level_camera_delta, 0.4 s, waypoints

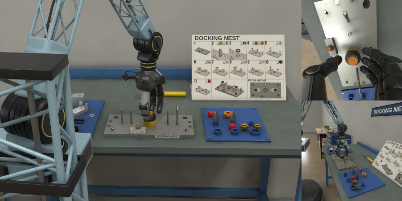R -15 683 1459, 0 100 -1, 27 1 96, 54, tips 0 -39 176, 30 36 178, 0 38 178, -30 37 177. Base. Camera 750, 0 40 92, 100 1 0

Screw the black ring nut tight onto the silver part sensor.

R502500500500408500499t500500500i500499500m500500500 B500500500
